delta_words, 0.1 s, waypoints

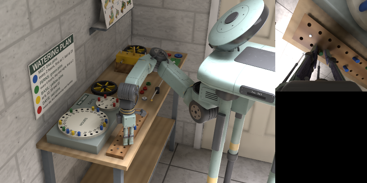R -29 1006 1292, 0 100 0, -29 0 96, 22. Base. Camera 1045, 1 51 86, 100 -2 0

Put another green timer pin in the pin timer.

R down 2 tipaway 0 B500501500
